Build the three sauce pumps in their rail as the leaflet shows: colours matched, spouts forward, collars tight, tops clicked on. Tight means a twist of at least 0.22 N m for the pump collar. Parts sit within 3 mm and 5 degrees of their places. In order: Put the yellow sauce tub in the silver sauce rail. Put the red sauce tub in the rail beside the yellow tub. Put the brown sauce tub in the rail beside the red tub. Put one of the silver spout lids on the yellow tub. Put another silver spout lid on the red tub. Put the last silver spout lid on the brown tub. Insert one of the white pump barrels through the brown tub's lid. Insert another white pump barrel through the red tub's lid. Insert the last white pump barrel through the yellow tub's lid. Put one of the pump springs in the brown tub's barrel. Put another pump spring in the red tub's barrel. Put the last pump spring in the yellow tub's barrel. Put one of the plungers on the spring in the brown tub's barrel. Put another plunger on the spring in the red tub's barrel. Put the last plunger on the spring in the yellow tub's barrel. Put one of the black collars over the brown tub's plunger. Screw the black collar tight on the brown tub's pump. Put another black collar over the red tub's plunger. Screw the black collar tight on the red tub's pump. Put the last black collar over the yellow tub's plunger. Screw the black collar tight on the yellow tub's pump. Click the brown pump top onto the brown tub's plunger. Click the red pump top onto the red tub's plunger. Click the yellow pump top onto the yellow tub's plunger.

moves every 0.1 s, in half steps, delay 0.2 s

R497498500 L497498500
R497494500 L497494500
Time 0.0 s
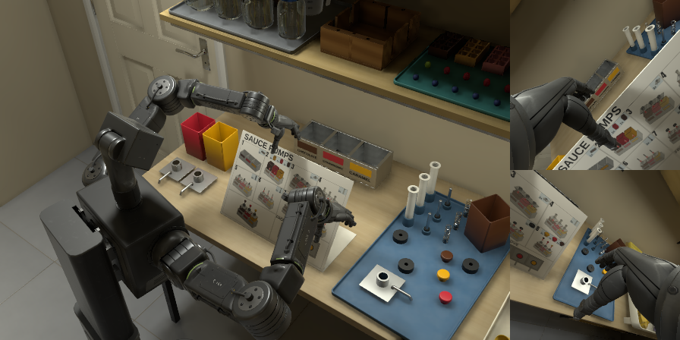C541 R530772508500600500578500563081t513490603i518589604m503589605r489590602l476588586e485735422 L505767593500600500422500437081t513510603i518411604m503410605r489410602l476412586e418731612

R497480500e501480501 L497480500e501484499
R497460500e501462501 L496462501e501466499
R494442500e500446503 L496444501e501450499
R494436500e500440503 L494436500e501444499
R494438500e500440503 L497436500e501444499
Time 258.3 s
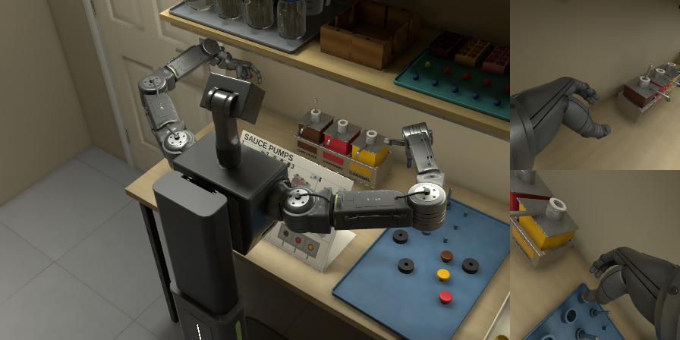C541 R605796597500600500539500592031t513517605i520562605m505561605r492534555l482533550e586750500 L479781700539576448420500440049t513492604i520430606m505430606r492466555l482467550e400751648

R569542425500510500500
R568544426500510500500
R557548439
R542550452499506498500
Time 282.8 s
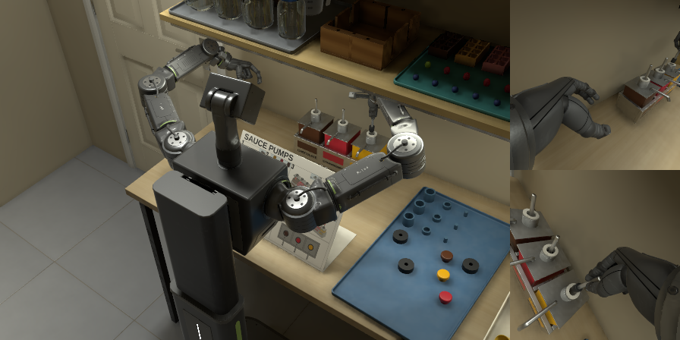C541 R578776635500600500523500597000t512531605i520543606m505545605r492535549l482534545e581738537 L479781700539576449420500440049t513492604i520430606m505430606r492466555l482467550e400751648

R501500495
R503500494t502506498m500497498r500500501l501500501
hold
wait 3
R500502496
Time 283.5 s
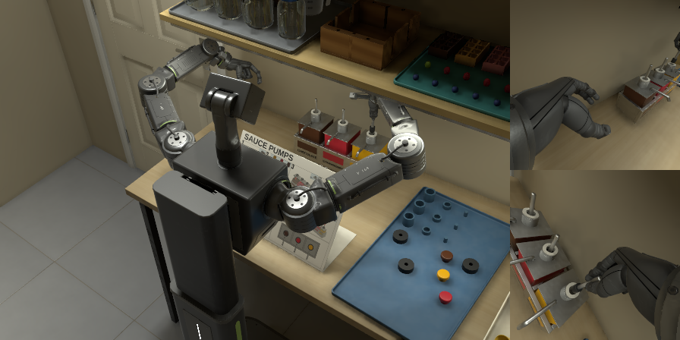C541 R578776635500600500523500597001t513531605i520543606m506545605r492535550l482534546e581738537 L479781700539576449420500440049t513492604i520430606m505430606r492466555l482467550e400751648

R500504496
R500506496
R501508497
R501510497
R500510496
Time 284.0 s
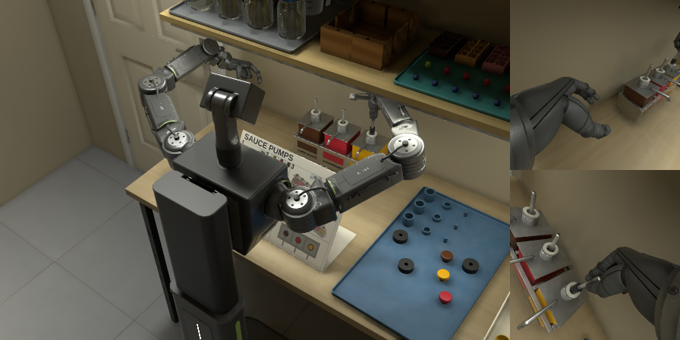C541 R578777635500600500523500597001t513531605i520543606m506545605r492535550l482534546e581738536 L479781700539576449420500440049t513492604i520430606m505430606r492466555l482467550e400751648

R500510496
R500510496
R501510497
R501510497
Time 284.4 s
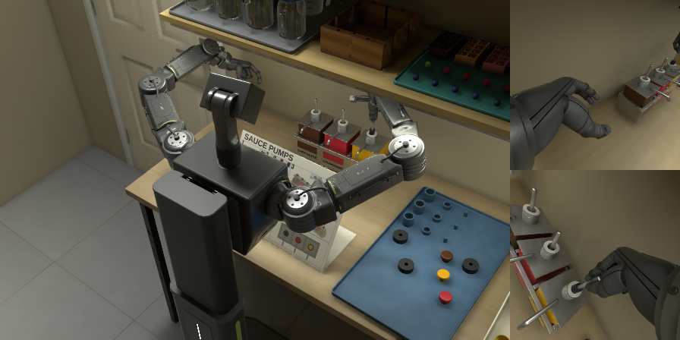C541 R578779635500600500523500597001t513531605i520543606m506545605r492535550l482534546e581739536 L479781700539576449420500440049t513492604i520430606m505430606r492466555l482467550e400751648

R501510497
R500512496
R500512496e499500503
R498512497
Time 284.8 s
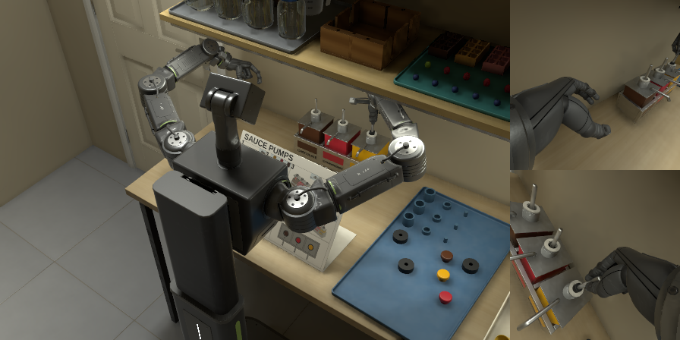C541 R578781635500600500523500597001t513531605i520543606m506545605r492535550l482534546e581740536 L479781700539576449420500440049t513492604i520430606m505430606r492466555l482467550e400751648

R498510497
R498510497
R501510497
R501510497
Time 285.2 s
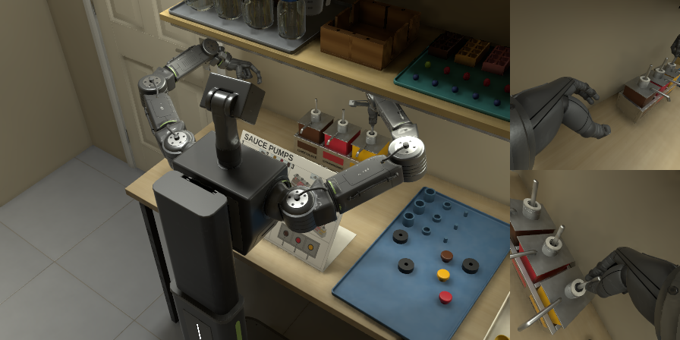C541 R578783635500600500523500597001t513531605i520543606m506545605r492535550l482534546e581740536 L479781700539577449420500440049t513492604i520430606m505430606r492466555l482467550e400751648

R501510497
R498510497
R498508497
hold
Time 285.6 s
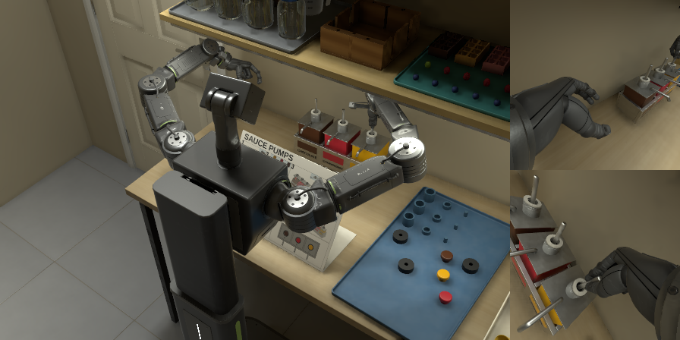C541 R578785635500600500523500597001t513531605i520543606m506545605r492535550l482534546e582741536 L479781700539576449420500440049t513492604i520430606m505430606r492466555l482467550e400751648

hold
hold
Rt502505499i499497499m499498499
Rt501502500i500499500m500499500
Rt500499500i500501500m500501500
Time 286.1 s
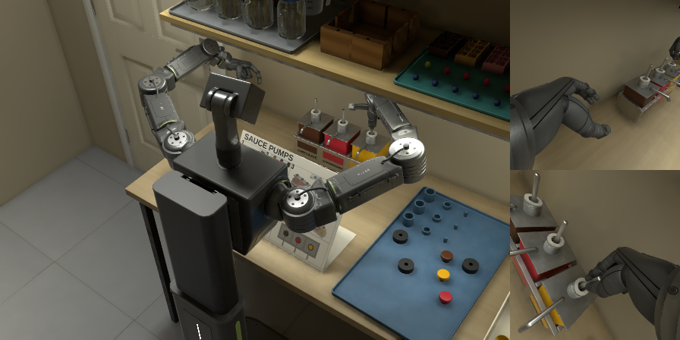C541 R578786635500600500523500597001t513531605i520543606m506545605r492535550l482534546e582741536 L479781700539576449420500440049t513492604i520430606m505430606r492466555l482467550e400751648

Rt500499500i500501500m501502500
Rt500498500i500503501m500502500
Rt500498500i500504501m500503500
Rt500495499i500509500m500506500r500500501l500500501
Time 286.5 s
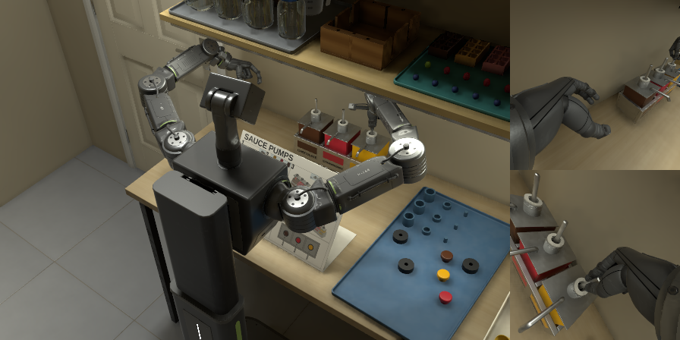C541 R578786635500600500523500597003t512529605i520542606m506546605r492535550l482534546e582741536 L479781700539576449420500440049t513492604i520430606m505430606r492466555l482467550e400751648

Rt500490499i500511499m500511500r500499502l500499502
Rt500489499i500516499m500512500r500498503
Rt500494500r500498503l500499502
Ri500507500
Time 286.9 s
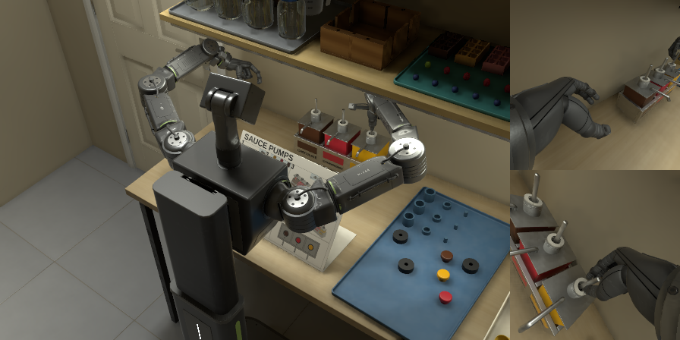C541 R578786635500600500523500597015t512524605i520549606m506552605r492535551l482534546e582741536 L479781700539576449420500440049t513492604i520430606m505430606r492466555l482467550e400751648

Rr500500502l500500501
Rl500500501
Rl500500502
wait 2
R509486492t500495500i500505500m500506501
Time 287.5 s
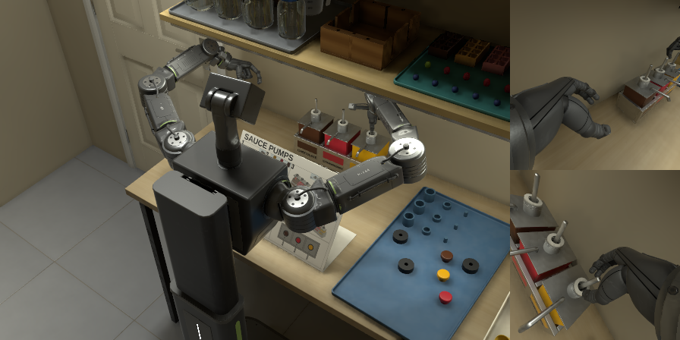C541 R578786635500600500523500597031t512518605i520561605m506561605r492533555l482533550e582741536 L479781700539576449420500440049t513492604i520430606m505430606r492466555l482467550e400751648

R522472487t500489500i500511500m500511501
R541466471t500487500i500513500m500513500
R555474456
R555494435
R546514420500502500500e519510429
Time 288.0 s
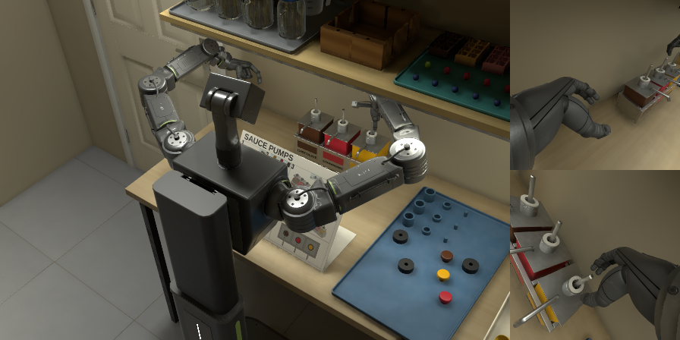C541 R581782633500600500523500597050t512509605i520571606m506571606r492533555l482533550e582741535 L479781700539576448420500440049t513492604i520430606m505430606r492466555l482467550e400751648

R537530409
R531536403498504501500
R529540399
R529542399
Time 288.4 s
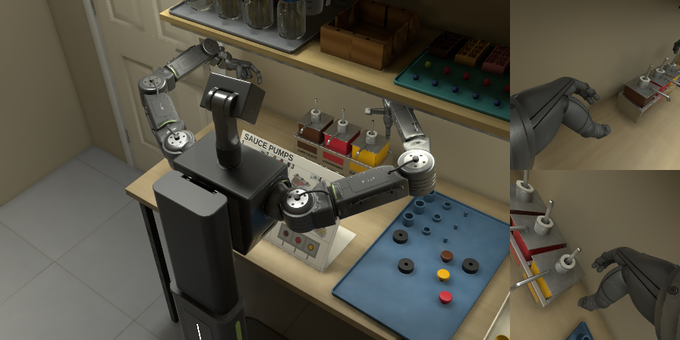C541 R590783621500600501524499597059t512504605i520575606m506575605r492533555l482533550e585742523 L479781700539576448420500440049t513492604i520430606m505430606r492466555l482467550e400751648

R526544399500502500500
R522544399
R511548401498504501500
R501552402498504501500
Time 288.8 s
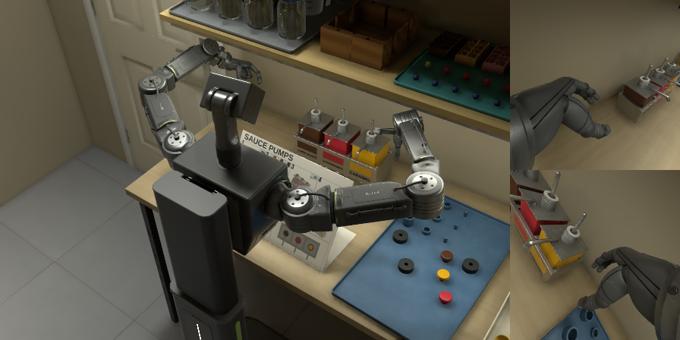C541 R595791605500600500525500597059t512504605i520575606m506575605r492533555l482533550e587747507 L479781700539576448420500440049t513492604i520430606m505430606r492466555l482467550e400751648

R495556404498504501500
R491558406
R489558407498504501500
R489558407
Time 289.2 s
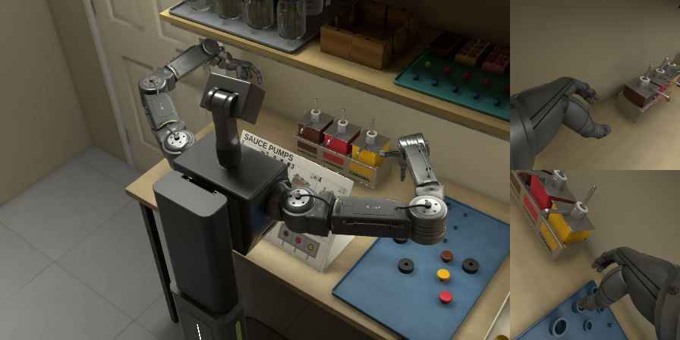C541 R596799589500600500527500596059t512504605i520575606m506575605r492533555l482533550e584752491 L479781700539576448420500440049t513492604i520430606m505430606r492466555l482467550e400751649

R487556406500504500500
R487556406
R486558409500504500500
R486560418
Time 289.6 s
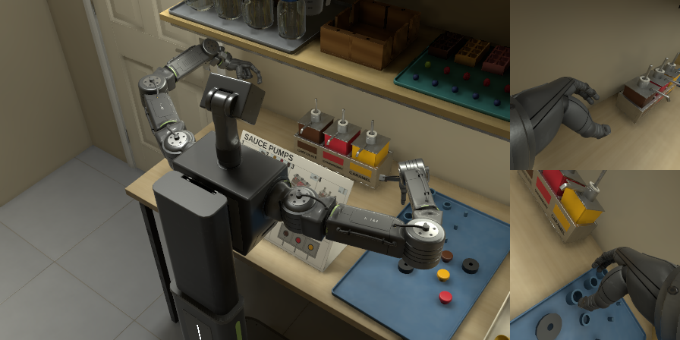C541 R594809573500600500529500596059t512504605i520575606m506575605r492533555l482533550e579756476 L479781700539576448420500440049t513492604i520430606m505430606r492466555l482467550e400751649

R490566439498502501500
R492568463
R495560484
R497548495
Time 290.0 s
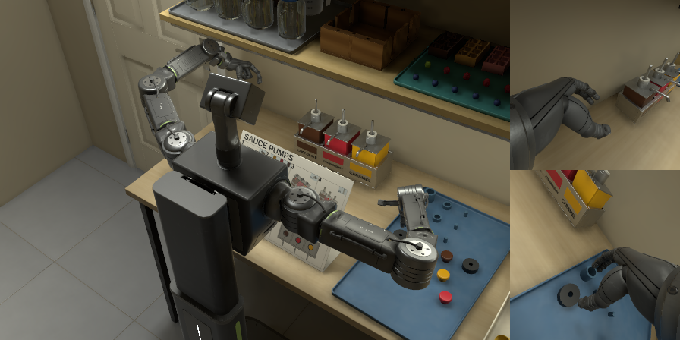C541 R592819559501600500531499595059t512504605i520575606m506575605r492533555l482533550e572758465 L479781700539577449420500440049t513492604i520430606m505430606r492466555l482467550e400751649

R498528497
hold
hold
R499500498
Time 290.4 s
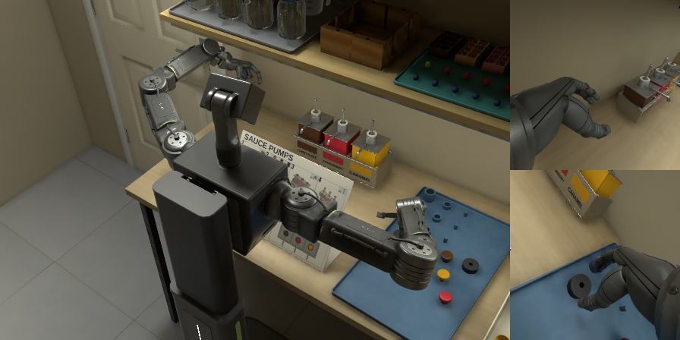C541 R592828557500600500531500595059t512504605i520575606m506575605r492533555l482533550e572759466 L479781700539577449420500440049t513492604i520430606m505430606r492466555l482467550e400751649

hold
hold
hold
hold
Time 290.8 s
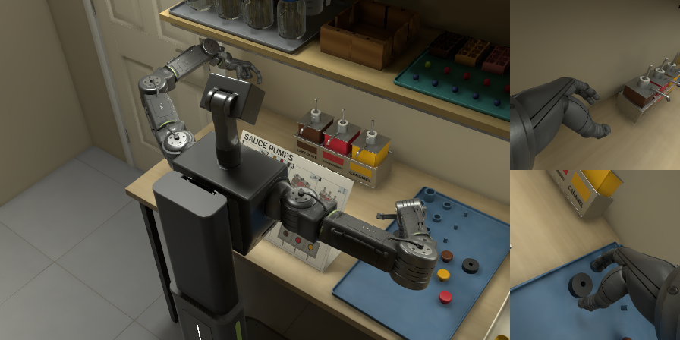C541 R592829557500600500531500595059t512504605i520575606m506575605r492533555l482533550e572759466 L479781700539577449420500440049t513492604i520430606m505430606r492466555l482467550e400751649

R498498501
hold
R498498501
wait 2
R497508499
R498520501
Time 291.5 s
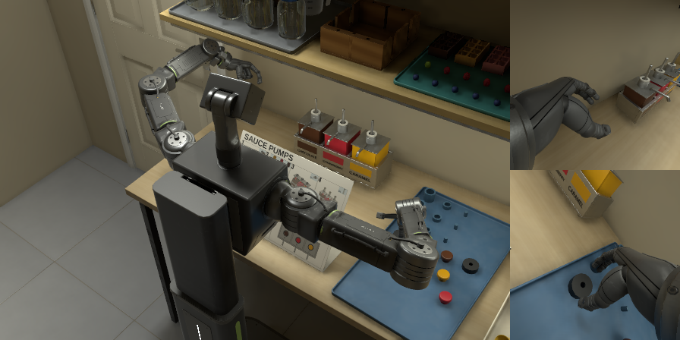C541 R592829558500600500531500595059t512504605i520575606m506575605r492533555l482533550e573759466 L479781700539577449420500440049t513492604i520430606m505430606r492466555l482467550e400751649

R498532501
R498536501
R500534500
R500524500
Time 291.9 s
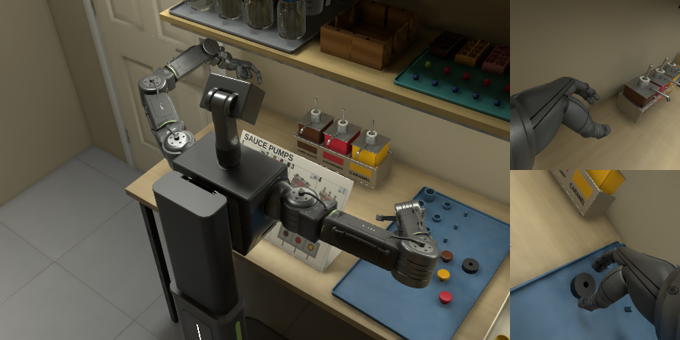C541 R592832558500600500531500595059t512504605i520575606m506575605r492533555l482533550e573759467 L479781700539577449420500440049t513492604i520430606m505430606r492466555l482467550e400751649

R499514498
hold
R499502498
hold
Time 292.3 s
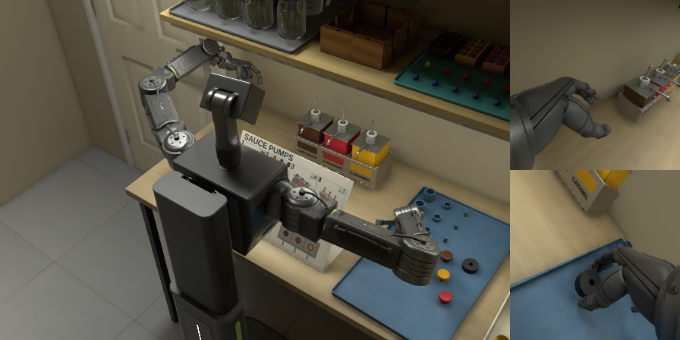C541 R592836558500600500531500595058t512504605i520575606m506575605r492533555l482533550e575760469 L479781700539577449420500440049t513492604i520430606m505430606r492466555l482467550e400751649

hold
Rt500503500i500498500m500497500
Rt500505500i500496500m500495500
Ri500496500m500495500
Rt500504500i500496500m500495500
Rt500504500i500496500m500495500
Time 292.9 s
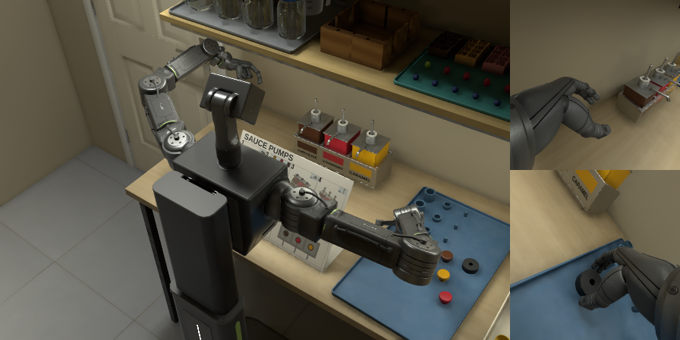C541 R592837558500600500531500595052t512507605i520572606m506571605r492533555l482533550e575760469 L479781700539577449420500440049t513492604i520430606m505430606r492466555l482467550e400751649

Rt500504500i500495500m500495500
Rt500504500i500495500m500495500
Rt500499500i500495500m499500500
Ri500495500m500501500
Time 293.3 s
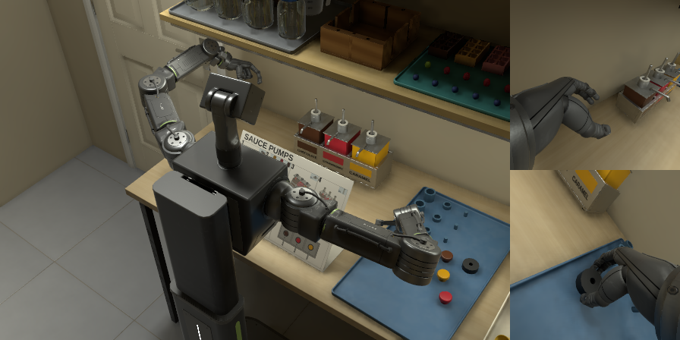C541 R592837558500600500531500595043t512511605i520567606m506566605r492533555l482533550e575760469 L479781700539577449420500440049t513492604i520430606m505430606r492466555l482467550e400751649

Rt500503500i500499500m500498500
Rt501511499i499497499m500495499r500501499l500500499
Rt501517498i499495499m500492498r500500497l501500498
Rt501516498i499493499
Rt501516497i499491499m500492498r500500498l501500498
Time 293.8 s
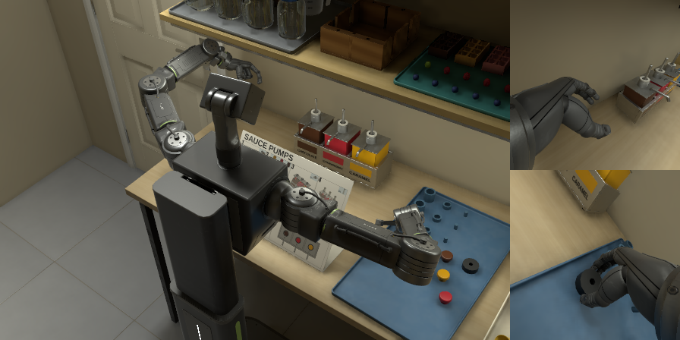C541 R592837558500600500531500595041t512511605i520565606m505565605r492534555l482533550e575760469 L479781700539577449420500440049t513492604i520430606m505430606r492466555l482467550e400751649

Rr500500498l500500498
R499488498r500500498l500500498
R499470498m500492498r500500498l500500498
R500446504
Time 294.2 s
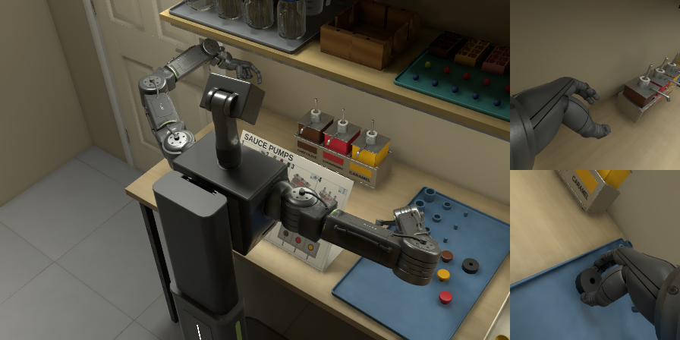C541 R592837558500600500531500595039t513512604i520565605m505564605r492534552l483533547e575760469 L479781700539577449420500440049t513492604i520430606m505430606r492466555l482467550e400751649

R497424515r500500498l500501498
R497412530
R494408545501498502500
R491408556r500501499l500501499
